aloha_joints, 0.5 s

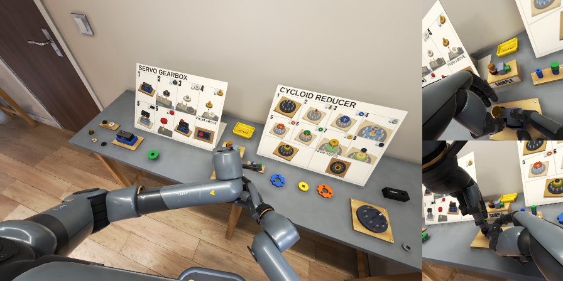R joints -22 22 -39 112 -5 -17 76, 419 -17 39, 20 80 -57, 98 -22 3, 0, tips 35 77 94, 30 110 121, 6 40 65, -13 38 59. L joints 29 26 -66 106 0 -90 87, 496 12 67, 0 -1 -100, -97 -24 0, 31, tips 17 -23 124, 26 -71 125, 6 -71 124, -13 -40 66. Torso joints 720. Base. Camera 125 10 671, 63 9 -77, 14 -99 0
[0.513, 0.459, -1.145, 1.857, 0.008, -1.568, 1.521, 0.33, 0.017, -0.023, 0.124, 0.026, -0.071, 0.125, 0.006, -0.071, 0.124, -0.013, -0.040, 0.066, -0.389, 0.383, -0.685, 1.962, -0.094, -0.305, 1.320, 0.00, 0.035, 0.077, 0.094, 0.030, 0.110, 0.121, 0.006, 0.040, 0.065, -0.013, 0.038, 0.059, 0.720, 0.000, 0.000, 0.000]

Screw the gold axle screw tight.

[0.503, 0.433, -1.131, 1.837, -0.011, -1.590, 1.515, 0.33, 0.017, -0.023, 0.123, 0.025, -0.071, 0.124, 0.006, -0.070, 0.125, -0.013, -0.040, 0.066, -0.377, 0.392, -0.690, 1.957, -0.076, -0.332, 1.329, 0.00, 0.035, 0.077, 0.094, 0.030, 0.103, 0.123, 0.006, 0.040, 0.065, -0.013, 0.038, 0.059, 0.721, 0.000, 0.000, 0.000]
